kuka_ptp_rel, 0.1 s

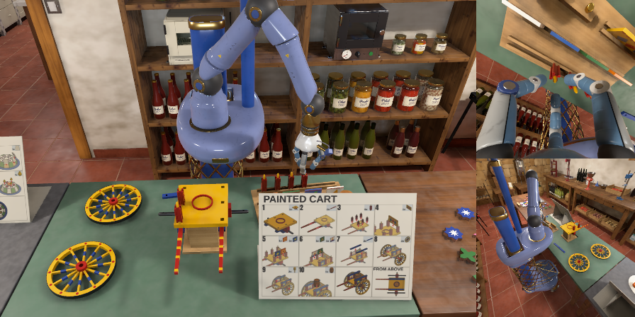R joints -59 32 2 121 -2 27 147, 249 341 117, 0 0 -100, 10 -100 0, 33, tips 0 -25 146, 21 12 147, -21 12 146. Torso joints 595. Base. Camera 1284 89 937, -80 1 -60, 3 100 -2

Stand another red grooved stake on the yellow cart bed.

PTP_REL {A1 -0.24, A2 1.46, A3 -0.18, A4 -0.11, A5 0.04, A6 -1.38, A7 0.05}
GRIP(33.7)
